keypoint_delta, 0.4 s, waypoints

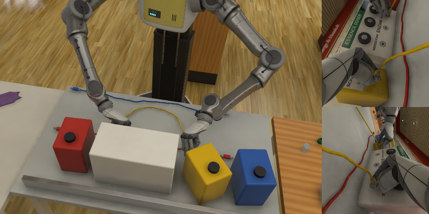R -121 1020 729, -2 74 -67, 96 -18 -23, 4, tips 16 35 134, 18 61 136, 7 49 68, -11 47 60. L 170 1019 671, 6 72 -69, 83 34 43, 4, tips 16 -36 135, 17 -63 135, 7 -49 68, -12 -47 60. Base. Camera 1076, 3 74 68, 100 -5 0

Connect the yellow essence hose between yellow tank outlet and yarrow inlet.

R499501495503498498494499500t505537483i506466482m500500499r500500500 L501502498496500499503503502t504462482i507535481m500500500r500500499 B500500500
